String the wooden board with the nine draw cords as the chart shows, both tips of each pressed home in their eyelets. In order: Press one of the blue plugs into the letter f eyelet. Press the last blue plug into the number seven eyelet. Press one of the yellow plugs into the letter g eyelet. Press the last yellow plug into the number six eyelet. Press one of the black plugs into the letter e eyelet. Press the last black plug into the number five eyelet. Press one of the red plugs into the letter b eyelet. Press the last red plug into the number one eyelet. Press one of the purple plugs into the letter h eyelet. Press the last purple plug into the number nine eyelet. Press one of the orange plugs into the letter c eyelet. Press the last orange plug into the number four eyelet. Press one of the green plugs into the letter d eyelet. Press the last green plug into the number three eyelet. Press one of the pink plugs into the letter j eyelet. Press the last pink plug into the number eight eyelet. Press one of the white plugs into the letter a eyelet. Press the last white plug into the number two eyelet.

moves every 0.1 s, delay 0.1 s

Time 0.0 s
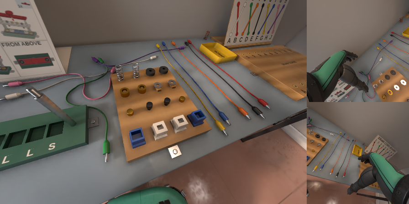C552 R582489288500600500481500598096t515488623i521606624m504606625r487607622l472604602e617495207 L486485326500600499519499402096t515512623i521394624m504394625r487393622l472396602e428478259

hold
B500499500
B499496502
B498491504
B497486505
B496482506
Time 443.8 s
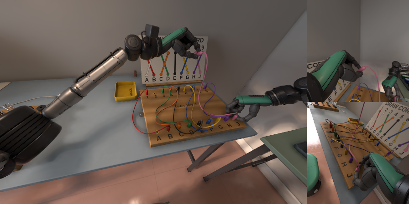C543 R589583322476594477421495562005t519531607i518558609m507545563r490543556l479542551e626532238 L537528349588547494461566435001t515465624i516443625m507455563r490457556l478458551e431551280

R503494503t499494500m500499506r500499503l500499502
R505489507t499499499i499505499m500500506r500498506l500498505
R506483509t499502499m500500506r500500504l500500504
R505476511502499500500m500499505r500500504l500499502
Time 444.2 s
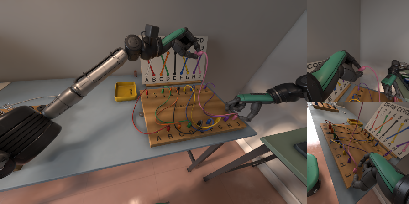C543 R590580324476594477421495562016t518525607i517567608m507544569r490541560l478540554e626532240 L537527349588547494461566435001t515465624i516443625m507455563r490457556l478458551e431551280

R502471511504498500500r500500502l500500502
R493466509507496500500m500500502r500500502
R484463506511494500500r500500502
R475461503515492500500l501500501
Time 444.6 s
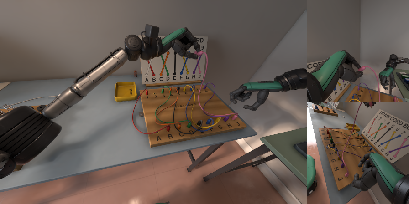C543 R590568329477596482419491559013t517527606i517567608m507543574r490541564l478540558e626532243 L537528349588547494461566435001t515465624i516443625m507455563r490457556l478458551e431551280

R470460501518490500500r500499501
R467461500519490500500l500500501
R467461500519490500500l500499501
R467461500519490500500
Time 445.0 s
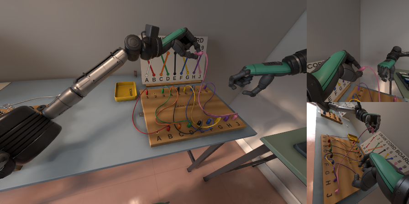C543 R578551330478597504412479543014t517527606i517567608m507544574r490541566l479540559e626531242 L537528349588547494461566435001t515465624i516443625m507455563r490457556l478458551e431552280

R467460500519490500500
R467461500519490500500 Lt503488496
R467461500519489500500
R467462500519489501500
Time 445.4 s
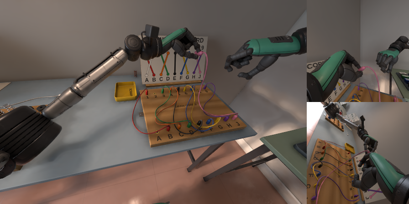C543 R564534331477593529407470522014t517527606i517567608m507544574r490540566l479539559e626530245 L537528349588547494461566435001t515465624i516443625m507455563r490457556l478458551e431552280

R469464501518490501500
R473472503515492500500
R478481506512494500500
R484493511508496501500
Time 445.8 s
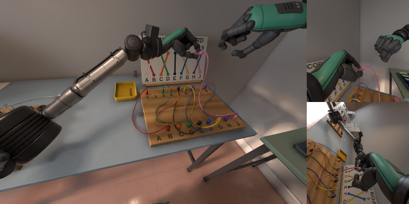C543 R550519332471583548405467499014t517527606i517567608m507544574r490540566l479539559e624528251 L537528349588547494461566435001t516465624i516443625m507455563r490457556l478458551e431552280

R489505516504498501500
R492512518
R493513518
R495511514
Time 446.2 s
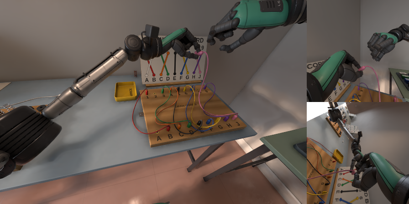C543 R544519339468579553406467493014t517527606i517567608m507544574r490540566l479539559e622527257 L537528349588547494461566435001t516465624i516443625m507455563r490457556l478458551e431552280

R497508510
R499504505
hold
hold
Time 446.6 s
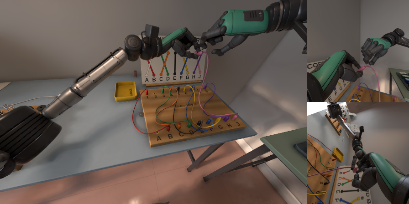C543 R543523344468579553406467493014t517527606i517567608m507544574r490540566l479539559e621527259 L537528349588547494461566435001t516465624i516443625m507455563r490457556l478458551e431551280

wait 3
R497501502 Lt501488496
R494503504499501501500
R492506507497502502500
R491507508496502503500
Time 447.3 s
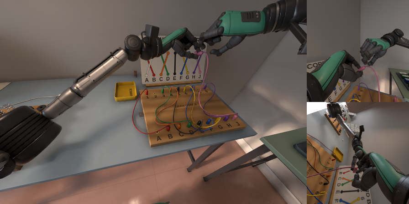C543 R542523345468579552406466494014t517527606i517567608m507544574r490540566l479539559e621527260 L537528349588547494461566435001t516465624i516443625m507455563r490457556l478458551e431552280

R492507507497504506500
R495506505497506508500
R497504503497506508500
R498503502498505506500
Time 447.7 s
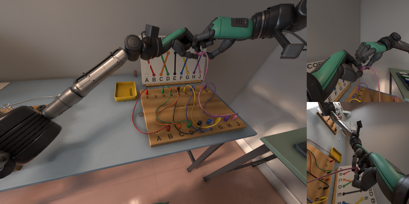C543 R538526348465579550409459502014t517527606i517567608m507544574r490540566l479539559e621528261 L537528349588547494461566435001t516465624i516443625m507455563r490457556l478458551e431551280

hold
R500501500500501501500
hold
hold
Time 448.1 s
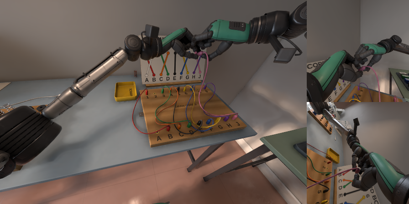C543 R538527348463578550412454507014t517527606i517567608m507544574r490540566l479539559e621528260 L537528349588547494461566435001t516465624i516443625m507455563r490457556l478458551e431552280

Rt500502500i500497500
Rt500505500i500495500
hold
Ri500495500
Rt500502500i500495500
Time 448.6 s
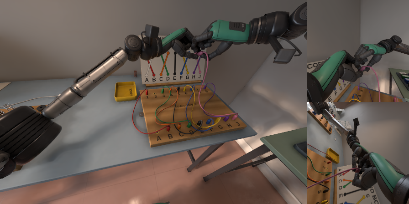C543 R538527348463578550412453507008t517531606i518563608m507544574r490540566l479539559e621528260 L537528349588547494461566435001t516465624i516443625m507455563r490457556l478458551e431552280

Ri500495500
Rt500497500i501495500
Ri501495500
Rt500502499i500499499
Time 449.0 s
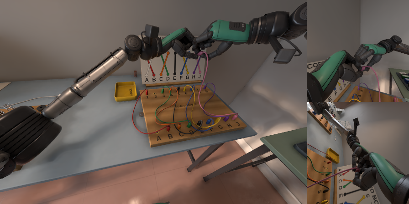C543 R538527348463578550412453507004t517531606i518558608m507544574r490540566l479539559e621528260 L537528349588547494461566435001t516465624i516443625m507455563r490457556l478458551e431552280

Rt501507498i501496497m500500498r500500498l500501498
Rt501510496i501493495m500500497r500500497l501500497
Rm500500497l501501497 Lt500488496
Rt501509497i502490495m500500497r500500497l501501498
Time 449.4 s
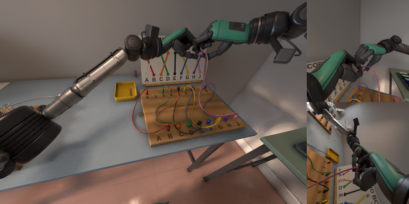C543 R538527348463578550412453507002t518533606i519557608m507544572r490540564l479539558e621528260 L537528349588547494461566435001t516465624i516443625m507455563r490457556l478458551e431552280

Rm500500497r500500497l500500498
Ri502490494m500500497l500500498
Rt501508496m500500497r500500497l500500498
hold
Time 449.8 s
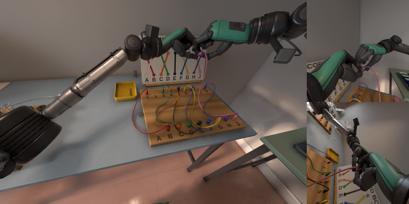C543 R538527348463578550412453507002t518534606i519557608m507544569r491540561l479540555e621528260 L537528349588547494461566435001t515466624i516443625m507455563r490457556l478458551e431552280

Rt501507497i502491495m500500497r500501497l500501498
Rt500503499i501495497m500500497l500501498 Lt501491497i501508497
Rm500500497 Lt500497499i500503499
Rm500501498r499501499l500501499 Lt500501500i500499500
